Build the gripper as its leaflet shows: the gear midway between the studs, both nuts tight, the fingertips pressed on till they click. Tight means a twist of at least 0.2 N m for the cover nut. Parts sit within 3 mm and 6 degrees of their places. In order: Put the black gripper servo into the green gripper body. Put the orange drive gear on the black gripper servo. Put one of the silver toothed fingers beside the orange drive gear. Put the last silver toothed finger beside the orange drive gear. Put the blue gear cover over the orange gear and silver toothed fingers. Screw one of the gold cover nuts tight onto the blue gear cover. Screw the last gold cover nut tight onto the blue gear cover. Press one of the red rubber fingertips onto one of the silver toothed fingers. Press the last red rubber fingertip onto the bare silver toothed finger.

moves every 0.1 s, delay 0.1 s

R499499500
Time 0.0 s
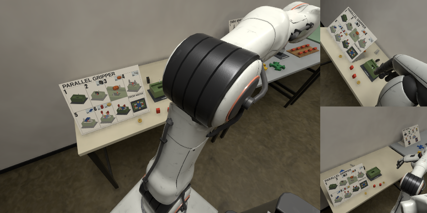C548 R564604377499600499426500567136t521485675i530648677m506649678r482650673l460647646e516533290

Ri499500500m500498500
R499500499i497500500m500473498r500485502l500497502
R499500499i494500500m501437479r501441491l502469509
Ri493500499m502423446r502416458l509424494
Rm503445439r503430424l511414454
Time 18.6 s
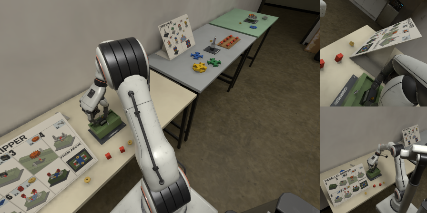C548 R422665375501600499436500424018t521540676i521595677m509564589r485561579l469559572e480548324

R502499499
R501500499
R500501499
R500502499
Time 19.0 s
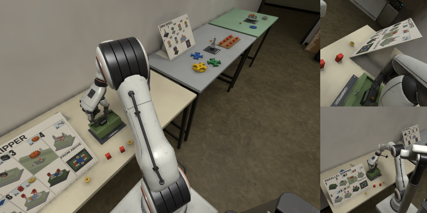C548 R422665374501600500435500424018t521539676i521594677m509564589r485561579l469559572e480548324

hold
hold
R500500498
R499499498t503524493
hold
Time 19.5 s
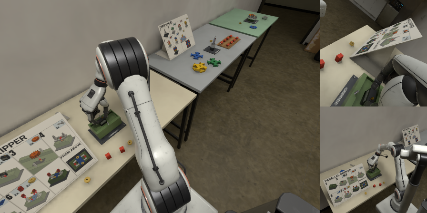C548 R422665374501600500435500424018t521539676i521594677m509564589r485561579l469559572e480548324

R499499499
R499498500
R500499500
R502501500
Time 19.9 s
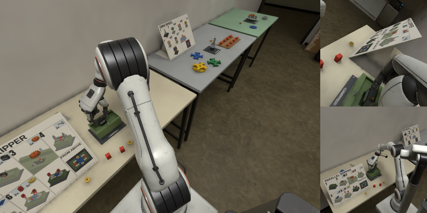C548 R421665374501600499436500424018t521539676i521594677m509564589r485561579l469559572e479548324

hold
R501501500
R502501499
R502500500
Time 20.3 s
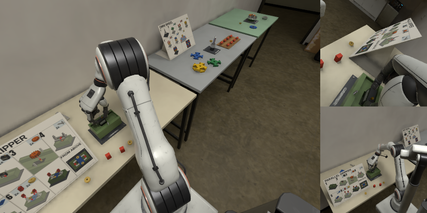C548 R421665374501600499435500424018t521540676i521594677m509564589r485561579l469559572e479548324

R502499501
hold
R501498501
R502498500
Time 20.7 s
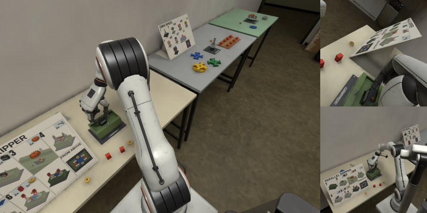C548 R422665375501600499436500424018t521539676i521594677m509564589r485561579l469559572e480548325

R502499499
R501501499
hold
R500502499
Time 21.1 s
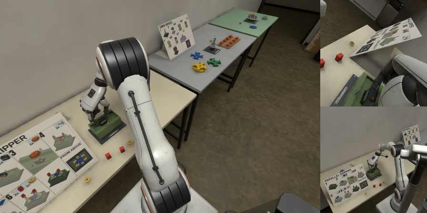C548 R422665375501600499435500424018t521539676i521594677m509564589r485561579l469559572e480548325

hold
R500500499
R501499498
hold
R502499498
R502498498
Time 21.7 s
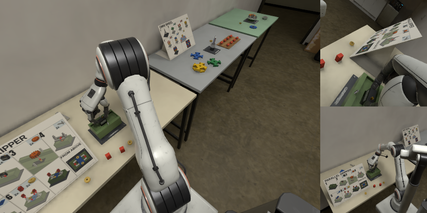C548 R422665375501600500435500424018t521539676i521594677m509564589r485561579l469559572e480548324

R501499498
R500500499
R500501499
R501501499
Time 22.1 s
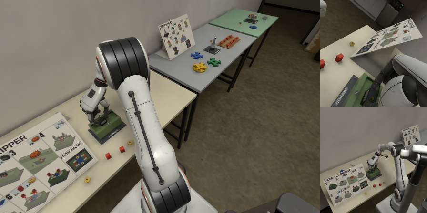C548 R422665374501600500435500424018t521540676i521594677m509564589r485561579l469559572e480548324

R501502499
R500502500
R500501500
R501500500501500500500
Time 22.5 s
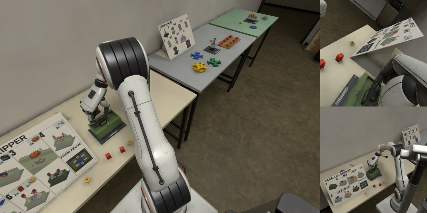C548 R422666374501600499435500424018t522539676i521594677m509564589r485561579l469559572e480548325

R501501499
R500501499501501499500
R500501499
R501501499500500499500
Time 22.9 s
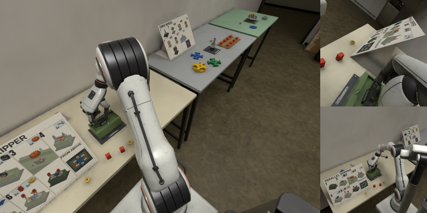C548 R422667374502600500435502424018t522539676i521594677m509564589r485561579l469559572e479548324

R501501499500500499500
R500501500501500499500
R500501499501500499500
R501501499501501499500
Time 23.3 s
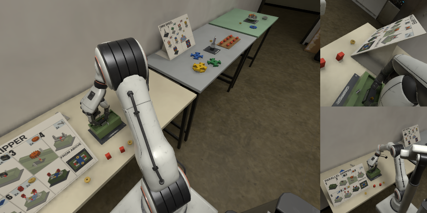C548 R422668374504600501435503424018t522540676i521594677m509564589r485561579l469559572e479548324

R501501500
R501500500501500499500
R501501500
R501501500
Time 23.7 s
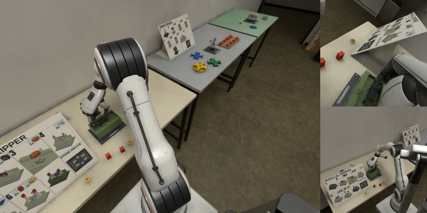C548 R422669374505600502434505425018t522540676i521595677m509564589r485561579l469559572e478548324

R501501500
R501501499
R501501499
hold
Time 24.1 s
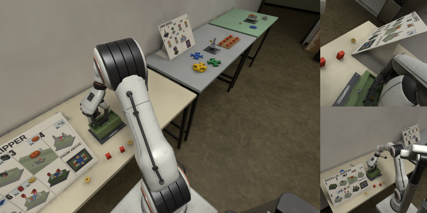C548 R422669374506600502434505425018t522540676i521595677m509564589r485561579l469559572e478549324

R501500500500500499500
R501501500
R501502500
R501501499
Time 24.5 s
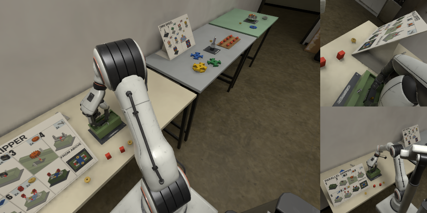C548 R422670374506600501435505425018t522540676i521595677m509564589r485561579l469559572e478549325

R501502499
hold
R501502500500500500500
R501502500499500500500t501524493
R501501500499500501500
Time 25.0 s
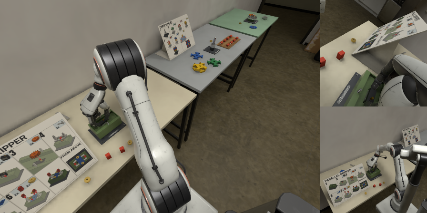C548 R422670374506600501434504425018t522540676i521594677m509564589r485561579l469559572e478549325

R501501499499500501500
R501499499500500500500
hold
R500499499
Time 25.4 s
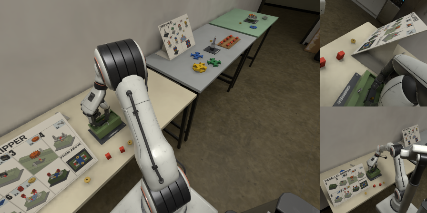C548 R422670374505600500434503425018t521540676i521594677m509564589r485561579l469559572e478550326

hold
hold
Rt501517496i503484496
Rt500505499i501495499
Rt500499500i500501500
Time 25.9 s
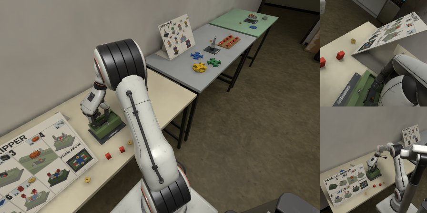C548 R422670374506600500434504425019t521539676i522595677m509564589r485561579l469559572e478550326

Rt500499500
Rt500499500i500502500
Rt500498500i500502500
Rt500494500i500505500m500499503r500499502l500499502
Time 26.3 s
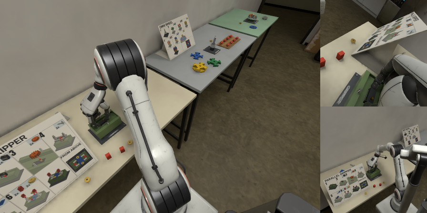C548 R422670374505600500434504425022t522537677i521597677m509564589r485561579l469559572e478550326

Ri500506500m500499508r500498506l501497504
Ri500506501m500500510r500498505l501497508
Rt500499500i500505501m500500509r500498509l501499505
R501497499m500499508l501500503
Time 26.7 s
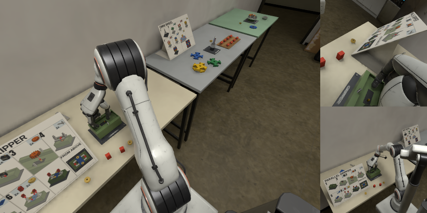C548 R422670374505600500434503425030t521531677i521603678m509563598r486558585l469556578e478550326

R501487499i500503500m500500503r500499506l501500502
R501476499i500499500m499500503l500500502
R501471499i500496500m500500502r500500503l500500502
R501475499l500500502
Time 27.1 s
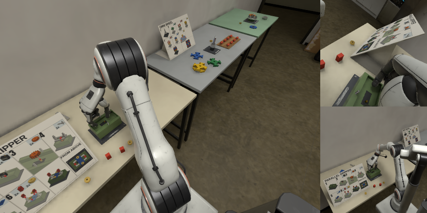C548 R422663374505600500434504425031t521531677i521605678m509562603r486557592l469556581e480547322

R500485500m500500502l501500502
hold
Rl501499501
Rl501499501
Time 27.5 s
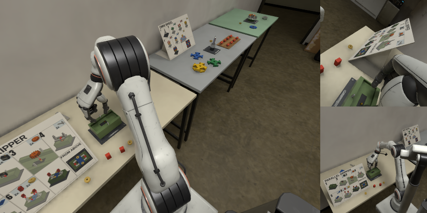C548 R422658374505600500434504425029t521531677i522602678m509562605r486557594l470556583e480546321

R501499499
Rt500494501i499508501
Rt499479503i499520502
Rt500468502i499537500
Rt501466499i501536497
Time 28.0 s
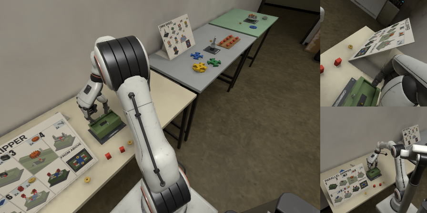C548 R422658374505600500434504425051t521518679i521617680m509562606r486557594l470555584e480546321

Rt501473496i501524496
hold
hold
hold
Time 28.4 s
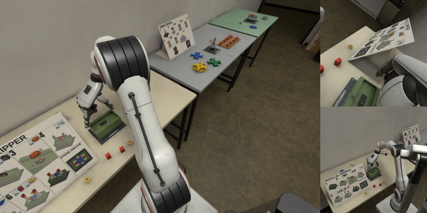C548 R422658374505600500434504425096t522486676i521646677m509562606r486557594l470555584e480546321

hold
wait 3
R491501503t500506501i500497501
R480503507t500512501i500492501
R467506511t500516501i500488501
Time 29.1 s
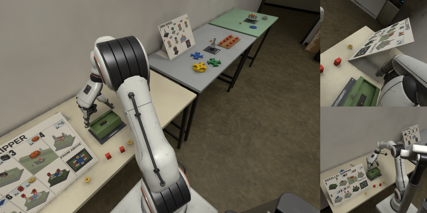C548 R419659375506600500434503425094t522488676i521644678m509562606r486557594l470555584e478548324

R458507513t500513500i500488500
R452508516t500512500i500490500
R448509516t500513500i500489500
R447510509501499502500t500514500i500489500
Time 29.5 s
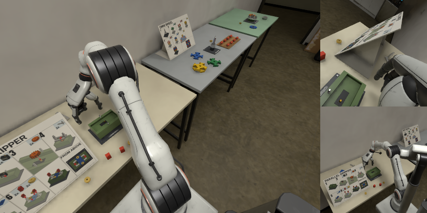C548 R401662382507600499435504424068t522506677i521629678m509562606r486557594l470555584e466561332

R448511499501497503500t500512500i500490500
R457511480500495504500t500509497i500489498
R465512463499494505500t500509491i500489491
R471512453499493506500t500509484i500488484
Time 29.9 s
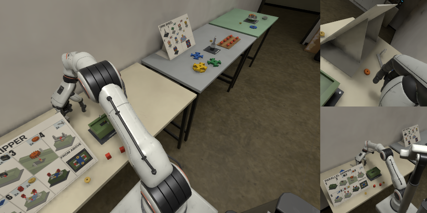C548 R381668378505600498439501421045t522521675i522614677m509562606r486557594l470555584e456569333

R475513452499492505500t500507486i502489481
R480515459499493505500t501503491i501497491
R485519468498495504500t501505493i501497495
R492520482i500498498
